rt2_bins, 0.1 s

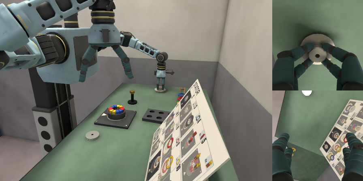R 341 -303 321, 0 0 -100, 88 47 0, 112, tips 19 -66 131, 19 66 131, -19 66 131, -19 -66 131. L 424 462 26, 0 0 -100, 9 -100 0, 15, tips 18 16 130, 19 -15 130, -19 -16 130, -19 15 130. Base. Camera 538 -751 451, -22 91 -35, 97 24 0

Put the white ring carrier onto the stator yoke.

0 128 128 128 128 128 128 0 128 128 128 128 128 128 128 128 128 128 128 128 128 128 128 128 128 128 255 128 129 128 128 128 128 128 128 128 128 128 128 128 128 128
